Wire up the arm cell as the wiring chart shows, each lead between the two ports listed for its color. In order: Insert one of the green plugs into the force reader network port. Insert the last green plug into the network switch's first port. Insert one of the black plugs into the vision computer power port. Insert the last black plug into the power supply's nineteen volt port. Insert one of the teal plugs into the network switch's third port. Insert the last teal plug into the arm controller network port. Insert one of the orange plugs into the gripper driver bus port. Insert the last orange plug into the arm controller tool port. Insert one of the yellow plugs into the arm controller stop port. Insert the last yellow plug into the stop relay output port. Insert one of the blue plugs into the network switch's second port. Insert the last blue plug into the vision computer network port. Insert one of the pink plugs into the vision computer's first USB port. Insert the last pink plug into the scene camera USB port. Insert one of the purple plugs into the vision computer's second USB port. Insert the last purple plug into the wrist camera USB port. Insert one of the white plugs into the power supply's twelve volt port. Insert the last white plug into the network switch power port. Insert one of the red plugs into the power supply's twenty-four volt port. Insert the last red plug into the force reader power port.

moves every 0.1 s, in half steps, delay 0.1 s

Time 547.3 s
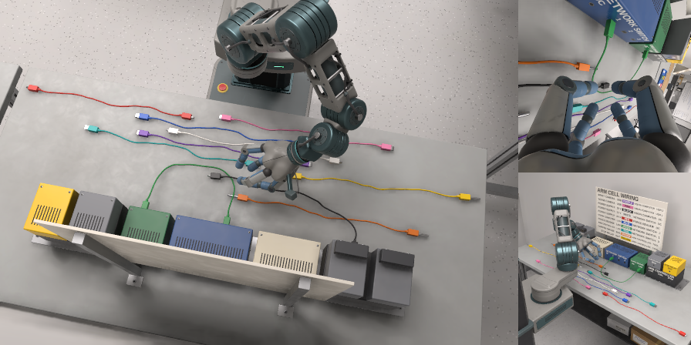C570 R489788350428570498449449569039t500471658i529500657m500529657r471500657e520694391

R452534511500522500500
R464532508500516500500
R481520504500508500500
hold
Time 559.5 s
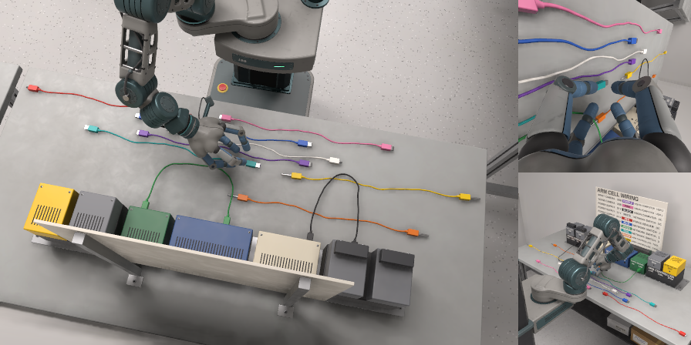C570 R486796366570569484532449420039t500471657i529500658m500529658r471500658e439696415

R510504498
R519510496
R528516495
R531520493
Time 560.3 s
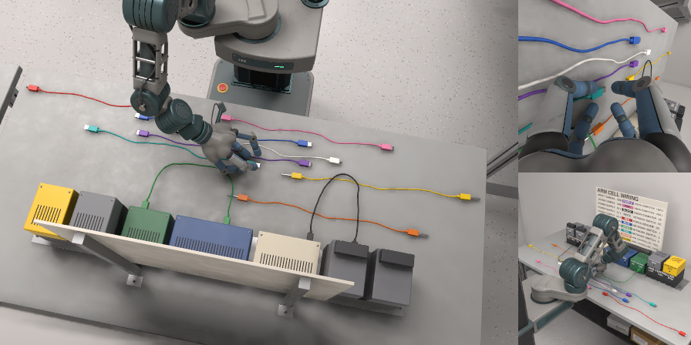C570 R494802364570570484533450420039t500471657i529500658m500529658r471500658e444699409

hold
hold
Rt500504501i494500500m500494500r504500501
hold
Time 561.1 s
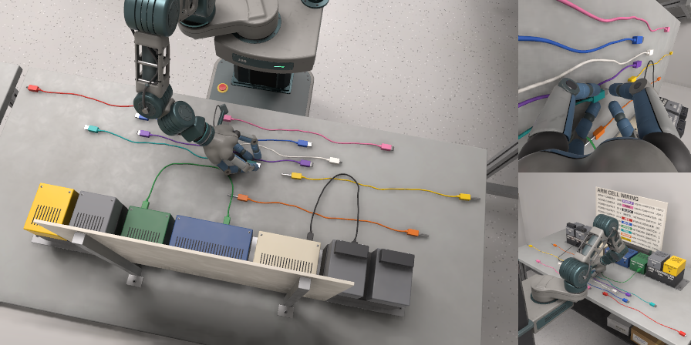C570 R495803364570570484533450420024t500478656i520500656m500521656r478500657e444700408

Rr528500484
Rt500517491i484500490m500484490
Rr527500484
Rt500517491i485500490m500485490r528500483
Rt500518491i484500490m500484490
R500498500t500518490i483500489m500483489r529500482
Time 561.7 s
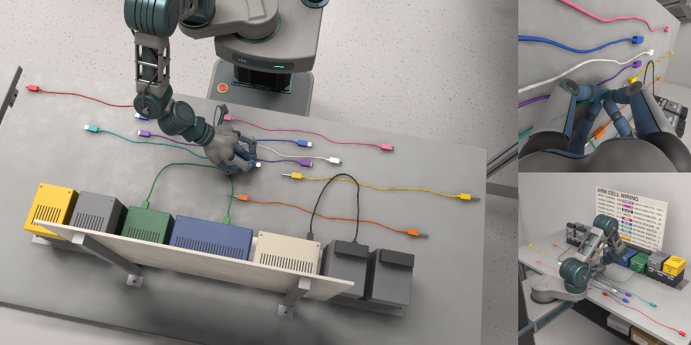C570 R495803364570570484533449420010t500480655i509500651m500509651r480500656e444700408

R500486500500506500500t500519490r530500482
R500470500500512500500i482500488m500482488r531500481
R496454498500520500500t500520489i481500487m500481487r531500480
R492444496500526500500r532500480e510458561
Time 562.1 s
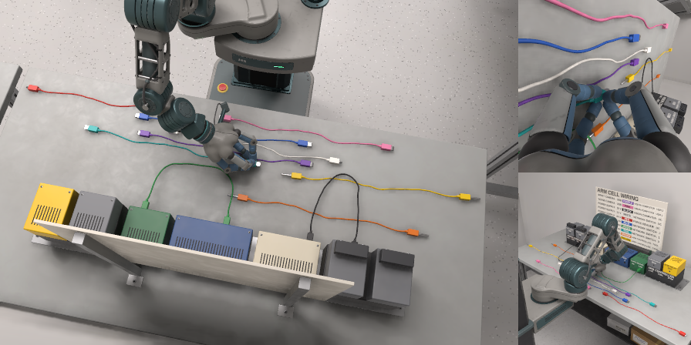C570 R494799363568570480528449418010t500480655i509500651m500509651r480500656e445694414

R487436492500530500500i480500486m500480486r533500479
R480432489500534500500t500521488r533500478
R477436484500536500500t500523486i477500483m500477483r535500475
R474442484500534500500
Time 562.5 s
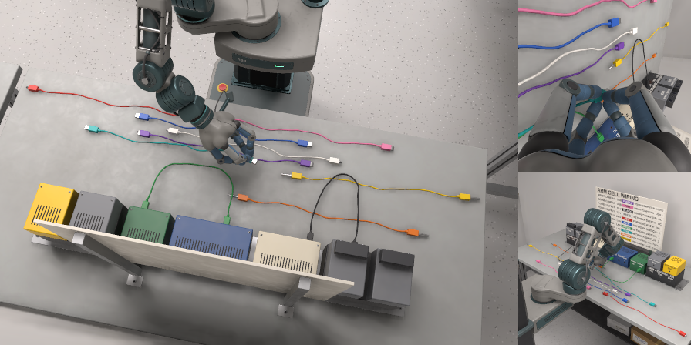C570 R491785361561570464507450414009t500480655i509500651m500509651r480500656e448685429

R470448482500536500500t500522487
R469452480500536500500
R467460477498536501500
R462470477498536501500
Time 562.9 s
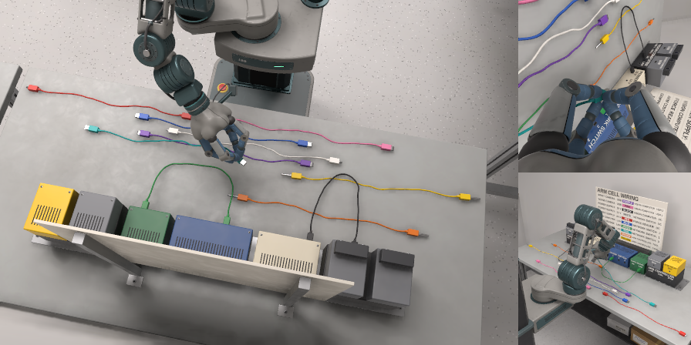C570 R484774356550570449484449415009t500481655i509500651m500509651r480500656e451679441

R460480474500536500500
R460492474501536502500
R459504472501536502500
R460516474501536502500
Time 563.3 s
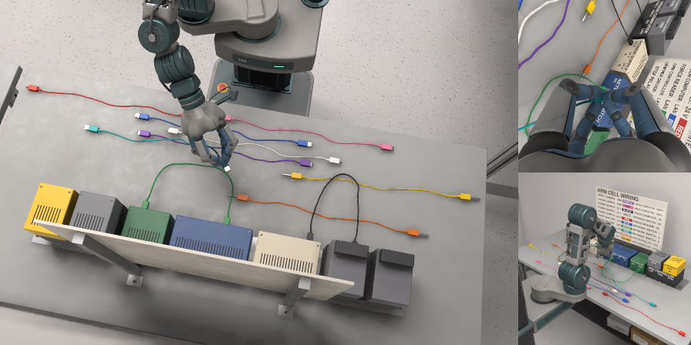C570 R475770350534570438462449423009t500481655i509500651m500509651r480500656e453678444

R461528476499536503500
R462536477499536503500
R465546478501536502500
R467552477501538502500e515514448
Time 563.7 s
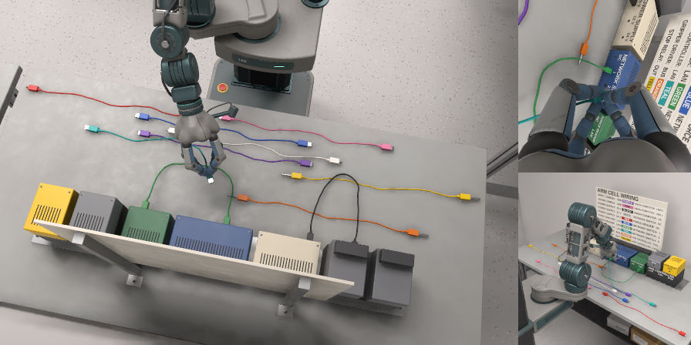C570 R466777345515571431443449435009t500481655i509500651m500509651r480500656e456678437

R470558474501538502500e519522440
R472556473498536501500e524526432
R476552468499534503500
R481546465501530502500
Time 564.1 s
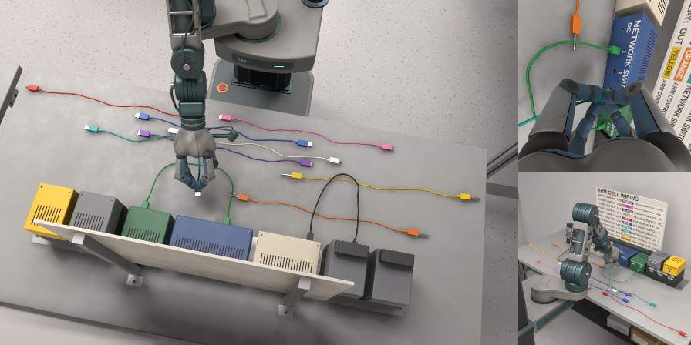C570 R459789339496571430428450453009t500481655i509500651m500509651r480500656e460683423

R484534463500524500500
R488522465498518501500
R492510478501510502500
R498504494501504502500
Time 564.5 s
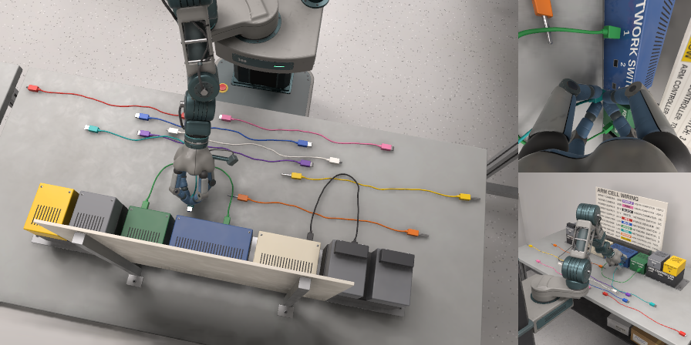C570 R455795331485571431421449465009t500481655i509500651m500509651r480500656e464688413

hold
hold
R505500494501500502500
R508500490
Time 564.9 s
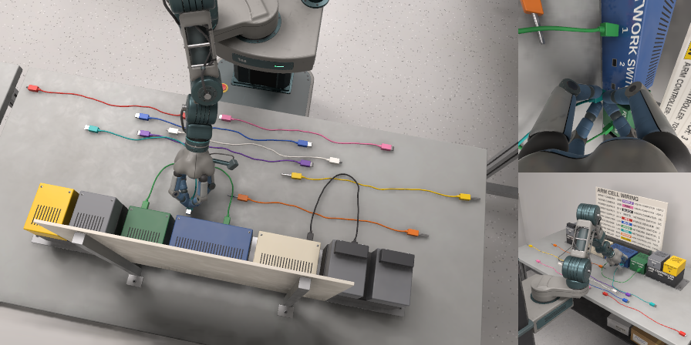C570 R455795331484571432421449465009t500481655i509500651m500509651r480500656e465688413

R505500489
R499502491
R497500492
R499500491
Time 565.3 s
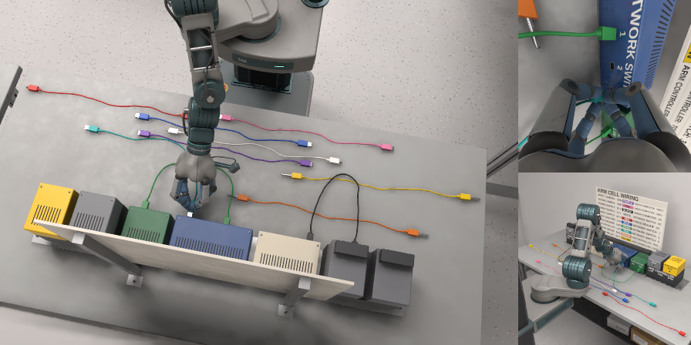C570 R456795329483571432421449465009t500481655i509500651m500509651r480500656e465688411

R499500491
R499500491
R499498491
R499498491
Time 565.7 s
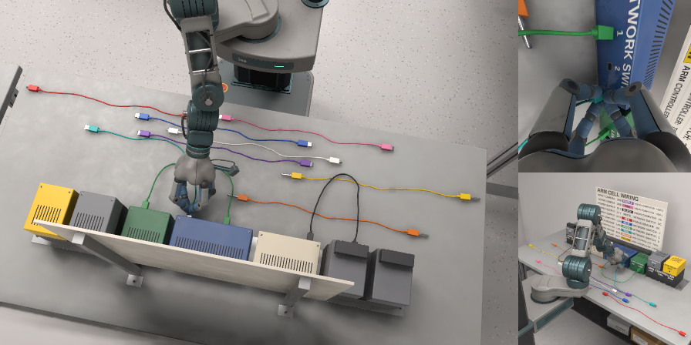C570 R455795327484571432421449465009t500481655i509500651m500509651r480500656e465689410

R498500494500502500500
R499500496
R499500496500500500500
hold
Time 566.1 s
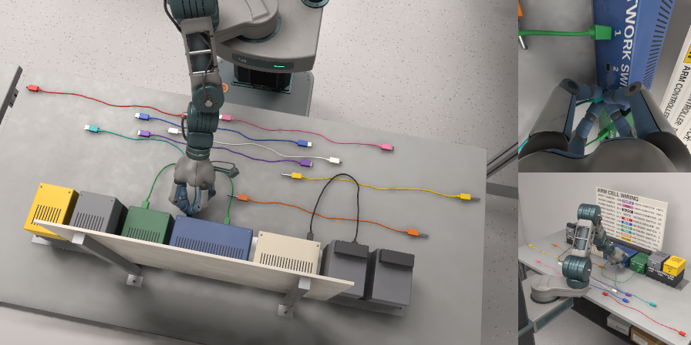C570 R455795326483572433421449466009t500481655i509500651m500509651r480500656e465689410

hold
R499500491
R497500485
R497502482
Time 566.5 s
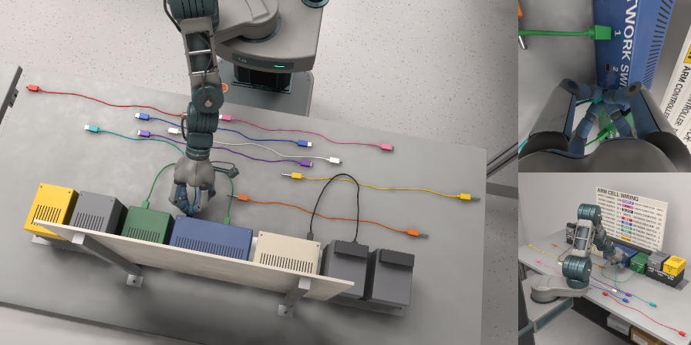C570 R455795326483572433421449465009t500481655i509500651m500509651r480500656e465689409

R497502482
R495500479
R495500475
hold
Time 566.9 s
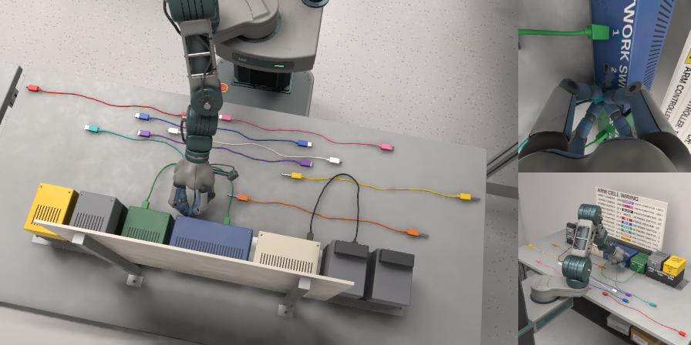C570 R455796324483572433421449465009t500481655i509500651m500509651r480500656e465690408

hold
R499498491
R501498497
R501498502
